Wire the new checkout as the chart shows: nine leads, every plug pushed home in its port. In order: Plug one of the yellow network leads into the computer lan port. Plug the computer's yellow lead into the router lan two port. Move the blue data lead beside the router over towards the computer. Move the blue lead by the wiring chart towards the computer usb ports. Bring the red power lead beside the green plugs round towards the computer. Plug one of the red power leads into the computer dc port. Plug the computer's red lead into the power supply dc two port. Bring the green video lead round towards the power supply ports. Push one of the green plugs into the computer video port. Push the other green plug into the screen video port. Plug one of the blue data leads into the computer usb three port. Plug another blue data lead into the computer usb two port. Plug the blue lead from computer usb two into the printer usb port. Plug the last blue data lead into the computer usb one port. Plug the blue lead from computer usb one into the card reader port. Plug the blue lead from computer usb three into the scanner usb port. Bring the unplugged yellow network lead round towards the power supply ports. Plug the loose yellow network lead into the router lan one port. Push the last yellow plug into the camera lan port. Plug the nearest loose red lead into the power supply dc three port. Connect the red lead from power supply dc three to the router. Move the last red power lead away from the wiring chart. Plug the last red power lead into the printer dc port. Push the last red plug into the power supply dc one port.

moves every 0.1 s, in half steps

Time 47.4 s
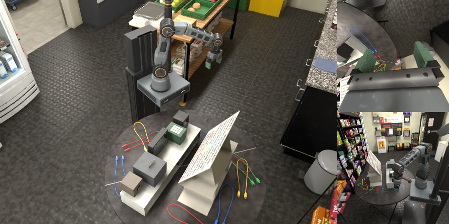C545 R580785658500600500576500565094e498713656

hold
R495502495502504500500
R488504488504512501497
R479506480506518499500
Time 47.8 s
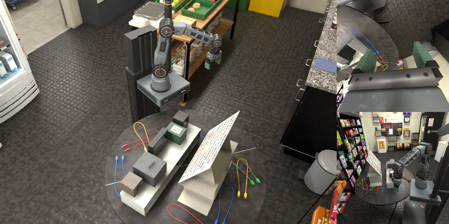C545 R578785656500600502580499560091e497713656

R470508473506524499500
R467510468508528501500
R465512468508530501496
R465512468508530499500
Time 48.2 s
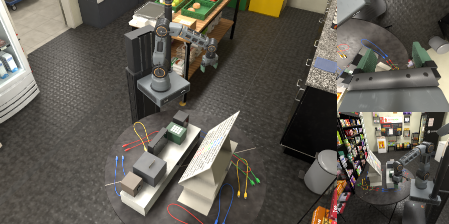C545 R571788649501600508591495541087e491712655

R463510466510532500500
R465512466510532502500
R467514468510530502496
R465512468508530501500
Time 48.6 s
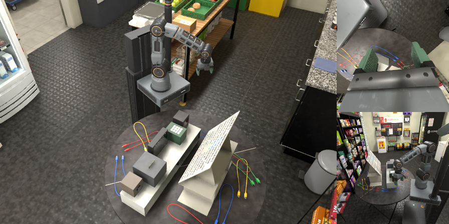C545 R563790642504599516598493517083e485712656

R465510466508530501500
R465510466508532499500
R465512466508532499495
R467510466510530502500
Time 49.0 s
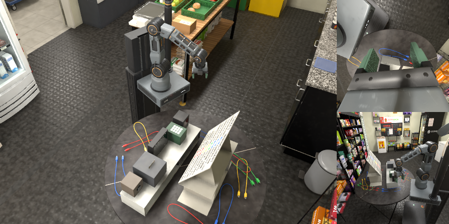C545 R555793635509597521599493493078e480713659

R469510465510530502500
R469512465508530501500
R467512466508530499496
R467514466508532499500
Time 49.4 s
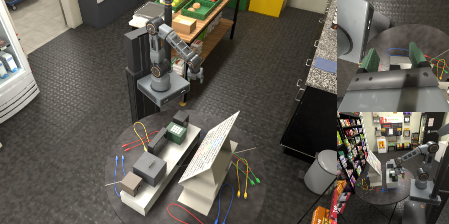C545 R547795627515596526595494469074e480713661

R467516466508532499500
R467516464509530497500
R466516462509530497496
R466518462507530497500
